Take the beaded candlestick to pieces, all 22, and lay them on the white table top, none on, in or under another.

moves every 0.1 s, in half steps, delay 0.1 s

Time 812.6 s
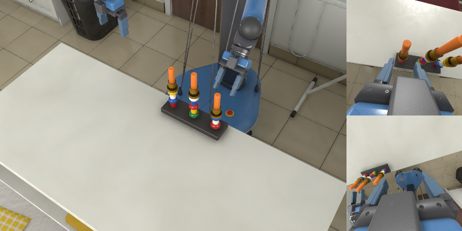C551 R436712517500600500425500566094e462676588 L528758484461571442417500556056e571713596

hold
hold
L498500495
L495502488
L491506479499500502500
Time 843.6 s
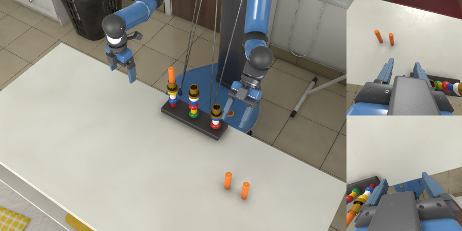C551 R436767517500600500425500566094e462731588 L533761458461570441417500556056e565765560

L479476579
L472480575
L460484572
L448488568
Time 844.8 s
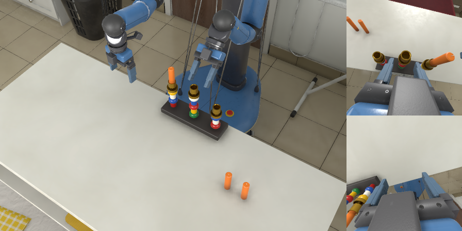C551 R436767517500600500425500566094e462731588 L504756491461570441417500556056e561767575

L484508471
L489504483
L495500493
hold
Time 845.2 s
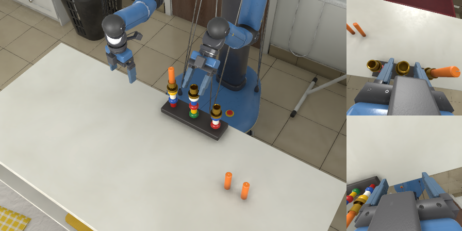C551 R436767517500600500425500566094e462731588 L501758485460571441417500556056e559767571

hold
L503498499500500500496
hold
hold
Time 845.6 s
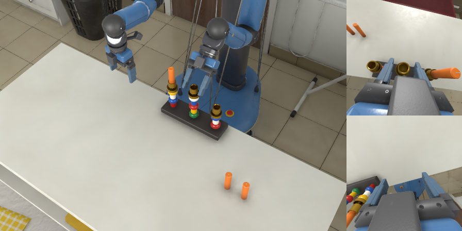C551 R436767517500600500425500566094e462731588 L501758485460571441417500556052e559767571

L500500500500500500496
hold
L500498500500500500496
hold
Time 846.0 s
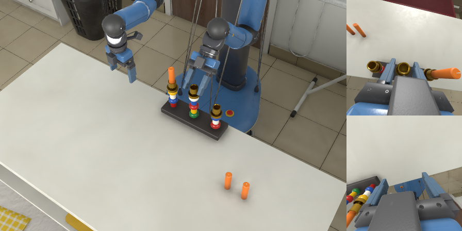C551 R436767517500600500425500566094e462731588 L501758485460571441417500556044e559767571

L502500501499500502496
hold
L499498502500500500496
hold
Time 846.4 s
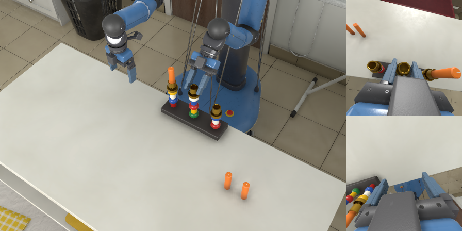C551 R436767517500600500425500566094e462731588 L501758485460570441417500556036e559767572

L500500500500500500496
hold
L500500500500500500496
hold
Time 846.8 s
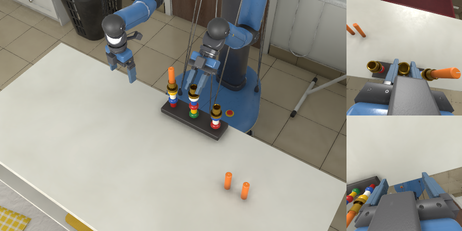C551 R436767517500600500425500566094e462731588 L501758485460570441417500556029e559767572

L500498500500500500496
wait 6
L500496500
hold
hold
hold
L500494500
L500490500
L500488500
L502498501
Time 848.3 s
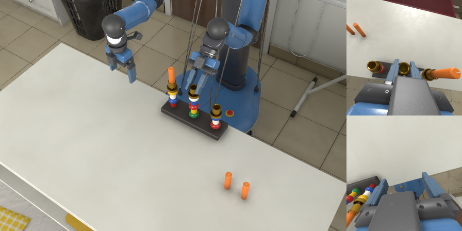C551 R436767517500600500425500566094e462731588 L501758485460571442417500556029e558767571

hold
hold
L500498500
hold
